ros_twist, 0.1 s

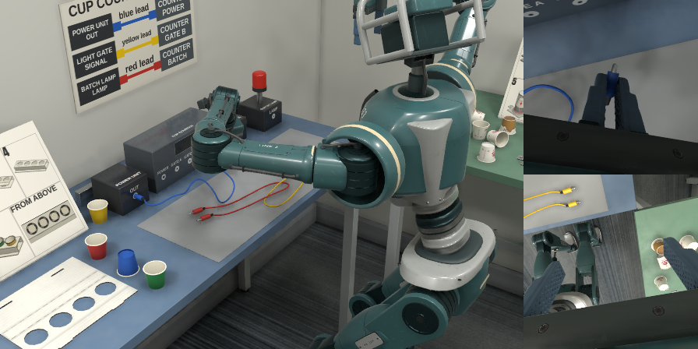R 329 -351 355, 0 0 -100, 0 -100 0, 110. L 562 59 77, 30 -14 -94, -44 -90 0, 11. Base. Camera -502 1324 940, 51 -71 -49, -82 -58 -2

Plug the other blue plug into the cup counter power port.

right_twist: {linear: {x: 0.000, y: 0.000, z: 0.000}, angular: {x: 0.00, y: 0.00, z: 0.00}}
right_gripper: {position: 0.110}
left_twist: {linear: {x: 0.034, y: 0.135, z: -0.028}, angular: {x: 0.03, y: -0.01, z: 0.56}}
left_gripper: {position: 0.000}
cmd_vel: {linear: {x: 0.000, y: 0.000}, angular: {z: 0.00}}
